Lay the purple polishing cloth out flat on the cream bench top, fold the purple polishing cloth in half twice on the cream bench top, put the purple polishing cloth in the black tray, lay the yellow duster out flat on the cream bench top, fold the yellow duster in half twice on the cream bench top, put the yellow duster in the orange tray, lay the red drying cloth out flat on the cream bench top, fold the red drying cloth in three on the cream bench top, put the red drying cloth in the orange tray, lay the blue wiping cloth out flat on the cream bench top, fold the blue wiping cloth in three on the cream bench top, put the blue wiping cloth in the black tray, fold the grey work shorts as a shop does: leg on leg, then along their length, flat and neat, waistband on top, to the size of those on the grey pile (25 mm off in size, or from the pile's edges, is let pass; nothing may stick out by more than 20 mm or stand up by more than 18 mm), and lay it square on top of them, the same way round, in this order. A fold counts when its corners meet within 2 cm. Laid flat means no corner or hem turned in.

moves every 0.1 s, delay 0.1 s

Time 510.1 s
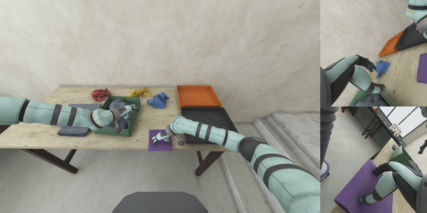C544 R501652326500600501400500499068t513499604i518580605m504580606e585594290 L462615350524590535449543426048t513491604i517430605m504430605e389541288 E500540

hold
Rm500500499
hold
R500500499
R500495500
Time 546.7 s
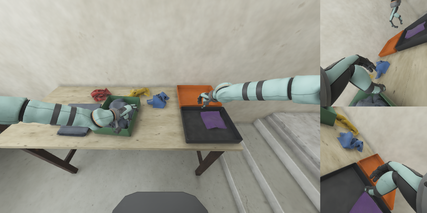C544 R564615371499600505478495597023t513521604i518557605m503557605e603533293 L462614350524590535448543426048t513491604i517430605m504430605e389540288 E500540

R500501499
hold
hold
B502502500
B508509500
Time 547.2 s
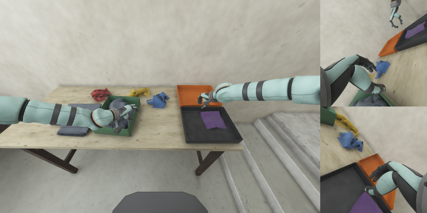C544 R564615371499600505478495597023t513521604i518557605m503557605e603533293 L462614350524590535448543426048t513491604i517430605m504430605e389540288 E500540

B516518500
R496502502499500499500 B524527500
B531535500
B536540500
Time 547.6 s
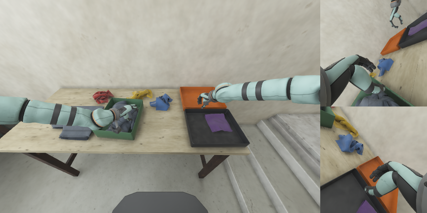C544 R564615372499600504478495598023t513521604i518557605m503557605e603533293 L461614350524590536448543426048t513491604i517430605m504430605e390541287 E500540

B540544500
B541546500
B540545500
B538542501
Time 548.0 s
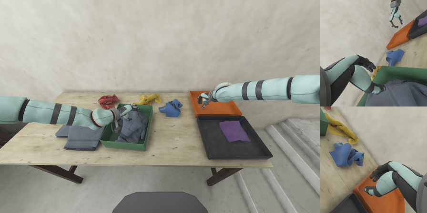C544 R564615371500600504478496598023t513521604i518557605m503557605e605533291 L462614350524590535449543426048t513491604i517430605m504430605e392540285 E500540

B534538501
B528531500
B521523500
B512514500
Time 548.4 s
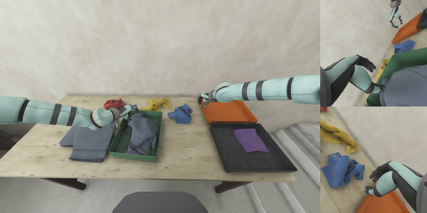C545 R565615371500600504478496598023t513521604i518557605m503557605e605533291 L462615350525590535449543426048t513491604i517430605m504430605e392540285 E500540

hold
hold
hold
hold
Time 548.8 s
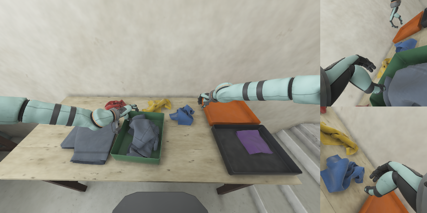C544 R564615371500600504478496598023t513521604i518557605m503557605e602533294 L462614350524590536448543426048t513491604i517430605m504430605e389540288 E500540

hold
hold
hold
hold
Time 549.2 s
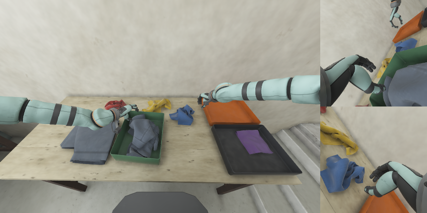C545 R564615371500600504478496598023t513521604i518557605m503557605e603533293 L462615350525590535449543426048t513491604i517430605m504430605e390540287 E500540

hold
R500500499 L500500499
Re501501500 Le500500500
Re502502499 Le499500500
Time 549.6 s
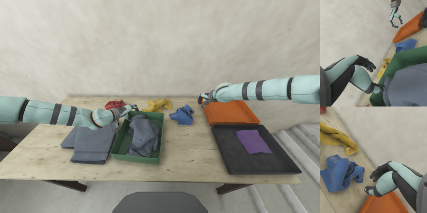C544 R564615371500600504478496598023t513521604i518557605m503557605e602533294 L462614350524590535449543426048t513491604i517430605m504430605e389540288 E500540

Re502503499 L500500499e499501500
Re503503498 Le498501499
R499497499e503503498 Le498500499
Re504505498 L500499499e498502500
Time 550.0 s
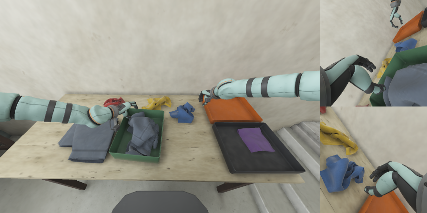C545 R564610369500600504478496598023t513521604i518557605m503557605e603530291 L462610348524590535449543426048t513491604i517430605m504430605e389536285 E500540

Re504507498 Le497503499
Re504507497 Le498502498
Re505509497 Le498504498
R500499499e506510497 Le497504497
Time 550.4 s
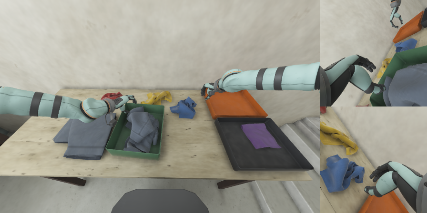C547 R564601365500600504478496598023t513521604i518557605m503557605e605523286 L462600344524590535448543426048t513491604i517430605m504430605e388528280 E500540

Re505510497 Le498504497
Re505510497 Le498504497
Re505513497 Le498506496
Re506513497 Le498506495
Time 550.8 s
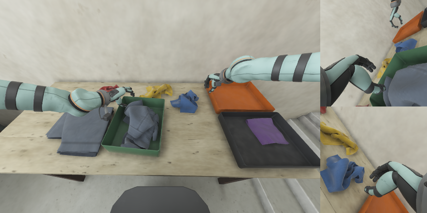C550 R564590360500600505478496598023t513521604i518557605m503557605e608518279 L462590339524590535449543426048t513491604i517430605m504430605e386520274 E500540

Re506516497 Le498507495
Re506516497 Le498507494
Re506517498 Le498508494
Re505517498 Le499508494
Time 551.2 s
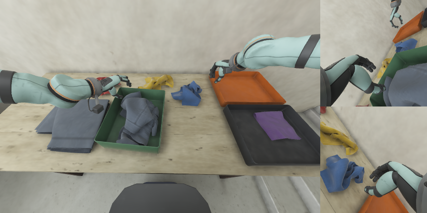C553 R564578353500600504478496598023t513521604i518557605m503557605e611513271 L462577332524590535449543426048t513491604i517430605m504430605e385511265 E500540

Re505518499 Le500508494
R500502499e505519499 Le500509494
Re504518500 L500501499e500508494
Re503515500 Le501507495
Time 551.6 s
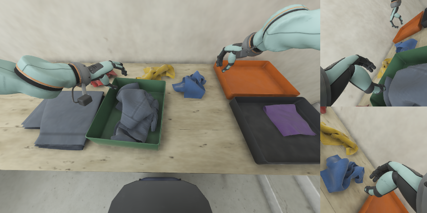C556 R564566347500600504478496598023t513521604i518557605m503557605e614509264 L462566326524590535449543426048t513491604i517430605m504430605e385503255 E500540

Re502512501 L500501499e501505496
R500502499e501510501 Le502504498
Re500508502 L500502499e502503499
hold
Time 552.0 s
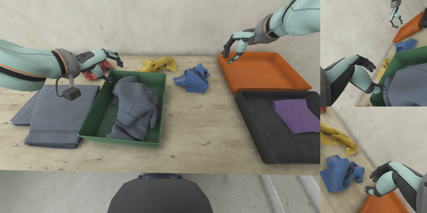C558 R564559343500600504478496598023t513521604i518557605m503557605e615507260 L462558321524590536449543426048t513491604i517430605m504430605e385499249 E500540

hold
hold
L500502499
hold
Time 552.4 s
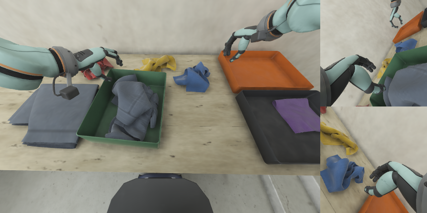C558 R564558342500600504478496598023t513521604i518557605m503557605e615508259 L462558321524590536449543426048t513491604i517430605m504430605e385499248 E500540

hold
hold
R495501500500497500500t500494500i500506500m500506500 L499501503499501501500t500496500i500501500m500501500
R489501501500493500500t500490500i500510500m500510500 L498501508498503502500t500492500i500504500m500502500e506496503
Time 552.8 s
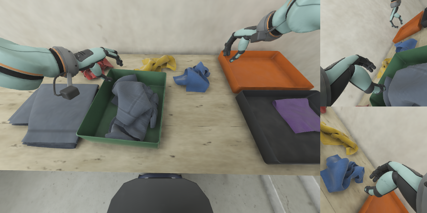C558 R564558342500600504478496597024t513521604i518558605m503558605e615508259 L462558321524590535448543426048t513491604i517430605m504430605e385499249 E500540

R484501502499489500500t500491500m500509500 L497501513497504503500t500497500i500501500m500501500
R480501503499487499500 L496501516497505503500t500501500i500501500m500501500
R480500503499487499500 L496499516497505503500t500503500
R482501502499488500500 L496501513497504503500
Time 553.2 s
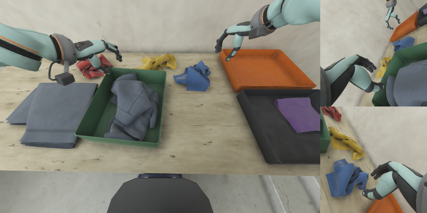C558 R557557343500600503462497592043t513512604i518567605m503567605e613507262 L461557327523593529442537428043t513487604i517432605m504432605e389495250 E500540

R482501502500489500500 L496500514498504503500e504502511
R480501503500487500500 L496499516498505503500
R479502504499486500500 L496499516497506503500
R478502504499485500500 L495500516496506503500
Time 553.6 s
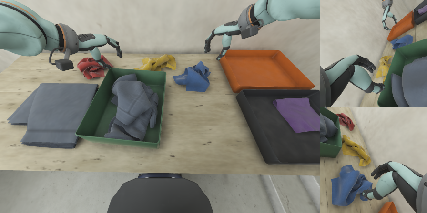C558 R548558345500600502444498583043t513511604i518567605m503568605e609508268 L459557334520595524435531431044t513489604i517432605m504432605e389497255 E500540

R479502503499485500500 L495500517496506503500
R479502503499485500500 L496500516496506503500
R478502503499485500500 L497501516497506503500
R477504503500486500500e483506517 L499505516497507504500
